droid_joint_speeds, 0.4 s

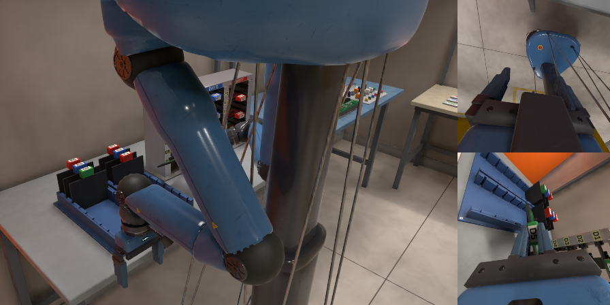R joints 43 -10 104 70 -97 24, 420 -248 186, 56 75 -34, 50 1 87, 20. L joints 0 -49 140 0 -92 0, 151 216 124, 0 0 -100, 0 -100 0, 94. Torso joints 806. Base. Camera -419 608 792, 56 -69 -45, -76 -65 5

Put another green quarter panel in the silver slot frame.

[0.50, -0.02, -0.44, 0.34, 0.04, -0.89, 1.00, 0.00, 0.00, 0.00, 0.00, 0.00, 0.00, 0.00, 0.000, 0.000, 0.000, 0.000]
